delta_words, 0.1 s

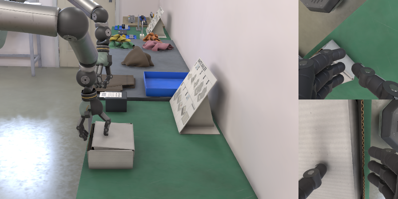R -189 661 1380, 13 99 1, -99 13 -6, 62, tips 0 -42 145, 23 38 147, 0 38 146, -23 37 146. L -193 551 1665, 2 94 -34, 66 24 71, 9, tips 0 14 145, 23 -13 147, 0 -12 146, -23 -13 147. Base. Camera 758, 1 35 94, 100 -4 0

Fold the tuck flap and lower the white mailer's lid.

R left 3 down 2 near 1 tipleft 1 close 15t500505500i500501500m500500500r500501500 L right 1 down 1 tipaway 0 open 1t500500500i500500500m500501500r500500500 B500500500
